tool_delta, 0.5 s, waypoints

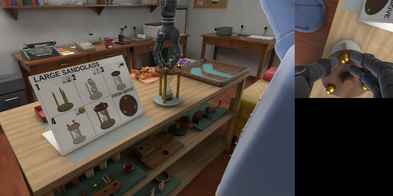R 91 264 908, 0 100 0, -86 0 50, 23, tips 0 -24 176, 15 22 178, -15 22 178. Base. Camera 493, 0 44 90, 100 1 0

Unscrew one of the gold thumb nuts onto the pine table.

R500500510500500513501t500500500i500499500m500499500 B500500500
